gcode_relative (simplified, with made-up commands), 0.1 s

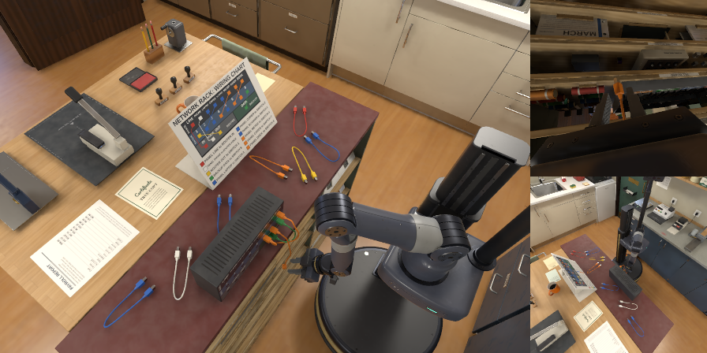R 254 -368 697, 20 -68 -71, 94 34 -7, 30. Base. Camera 735 -166 2005, -48 -33 -82, -57 82 0

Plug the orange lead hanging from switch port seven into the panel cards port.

G91 G1 X0.4 Y-1.9 Z-1.4
